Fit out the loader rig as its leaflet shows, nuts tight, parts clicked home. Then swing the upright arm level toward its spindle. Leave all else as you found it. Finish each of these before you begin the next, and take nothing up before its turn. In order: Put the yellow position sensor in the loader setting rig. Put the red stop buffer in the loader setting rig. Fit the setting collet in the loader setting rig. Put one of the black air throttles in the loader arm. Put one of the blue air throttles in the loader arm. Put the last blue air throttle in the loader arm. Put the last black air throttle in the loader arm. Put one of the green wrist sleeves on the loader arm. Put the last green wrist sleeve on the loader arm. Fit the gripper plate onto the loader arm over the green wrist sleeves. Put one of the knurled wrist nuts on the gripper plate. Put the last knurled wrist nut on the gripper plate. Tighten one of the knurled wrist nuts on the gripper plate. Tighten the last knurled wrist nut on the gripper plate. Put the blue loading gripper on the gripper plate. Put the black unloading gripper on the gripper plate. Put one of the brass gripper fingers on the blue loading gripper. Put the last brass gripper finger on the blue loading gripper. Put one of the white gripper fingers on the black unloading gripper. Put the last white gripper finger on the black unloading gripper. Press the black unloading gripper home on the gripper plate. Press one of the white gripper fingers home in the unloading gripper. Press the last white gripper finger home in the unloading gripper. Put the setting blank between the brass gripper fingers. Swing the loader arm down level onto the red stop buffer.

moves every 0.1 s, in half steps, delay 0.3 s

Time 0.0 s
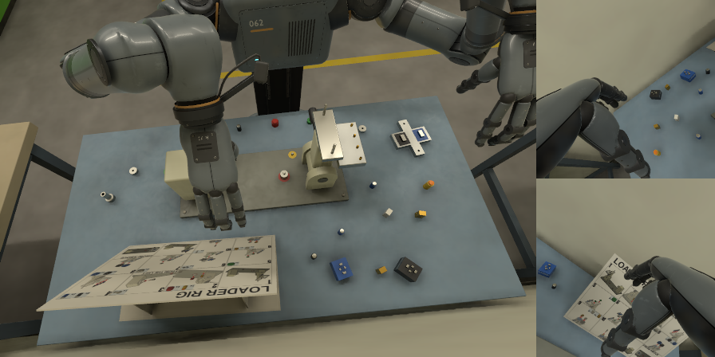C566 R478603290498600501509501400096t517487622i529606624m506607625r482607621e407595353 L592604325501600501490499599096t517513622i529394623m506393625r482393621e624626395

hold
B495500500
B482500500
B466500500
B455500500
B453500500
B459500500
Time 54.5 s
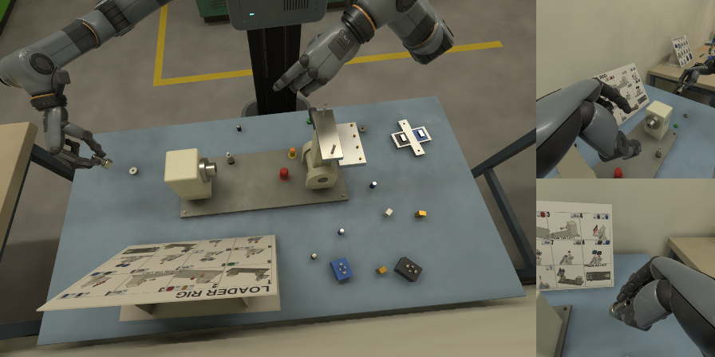C566 R388636328552584484466503406006t517534623i524556624m506557624r486543556e379627441 L504602346440579511538517591028t517485623i526423625m506456575r487460567e600629401

R547466515494484471500e525540484 L463514500496482511500
R548466514492484470500 L464516498497480510500
R549466515492486470500 L464516498497480510500
R549466515494486471500 L463514500495480509500
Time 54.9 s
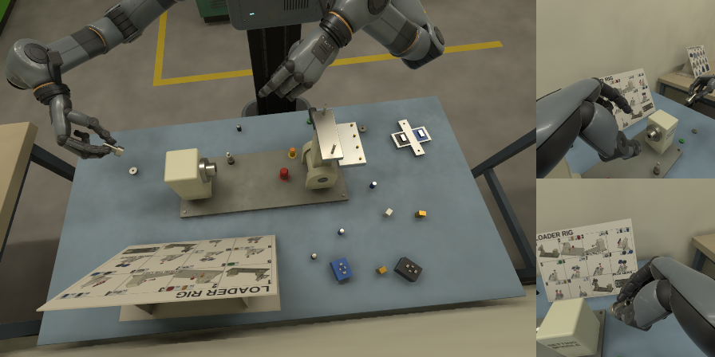C566 R399628331571569486477504403006t517534623i524555624m506557624r486543556e383634439 L495604346433574500523521595028t517485623i526423625m506456575r487460567e596634401

R548468516494486471500 L464514502495480509500
R555472513495486469500 L462514501497482510500
R560482512495486469500 L463514500497482510500
R567492511497486468500 L464516498497480510500
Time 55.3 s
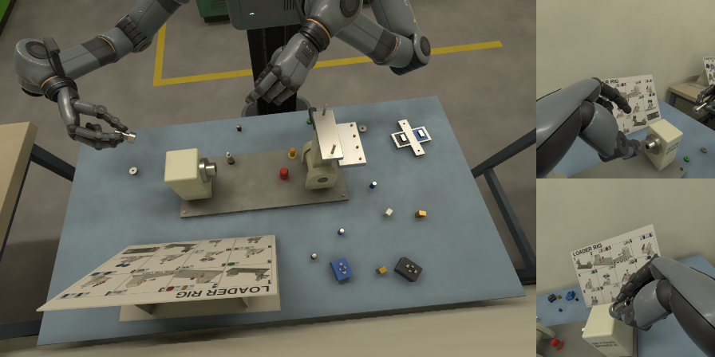C566 R410620334585551491488502401006t517534623i524555624m506557624r486543556e388641438 L487608345429569487507525597028t517485623i526423625m506456575r487460567e589639401

R572498512499488469500 L463516500497480510500
R575502514499488469500 L463514500497482510500
R575504514499488469500 L465512501497482510500
R573502510499488469500 L470512499496484507500
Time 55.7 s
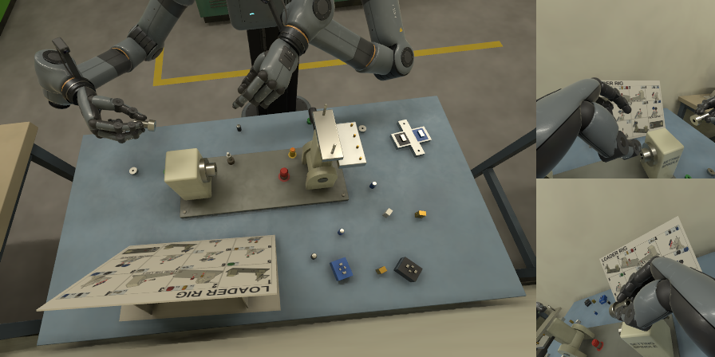C566 R425617337595530499498502400006t517534623i524555624m506557624r486543556e395648437 L479611345427564475491527596028t517485623i526423625m506456575r487460567e580645401

R567502509500488472500 L475510499497488505500
R552502507501492478500 L482506499497492505500
R534502506501496487500 L488504500498494503500
R518500506500498493500
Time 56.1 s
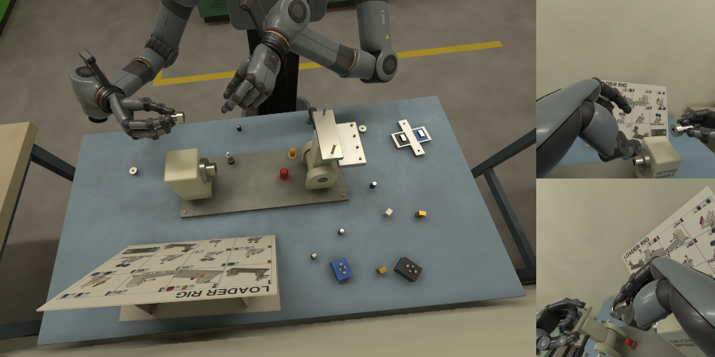C566 R441617340599509508508500400006t517534623i524555624m506557624r486543556e405656437 L473613344427559465479529593028t517485623i526423625m506456575r487460567e571649401

R505500503
hold
hold
hold
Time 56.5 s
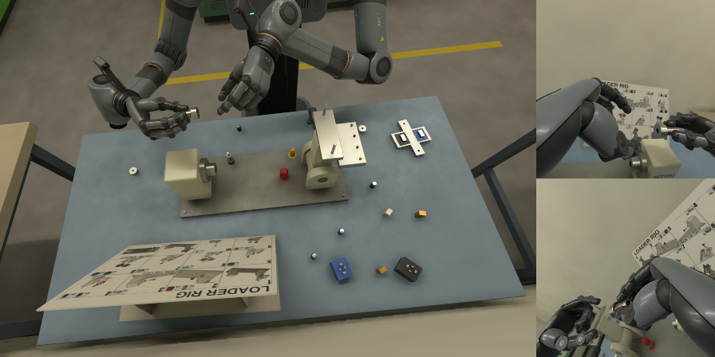C566 R446617341600502510510500400006t517534623i524555624m506557624r486543556e409659438 L471613344427558463476529593028t517485623i526423625m506456575r487460567e570649402

L495502501
L487504499
L476504498
L467506497501498498500
L462510494e472490481
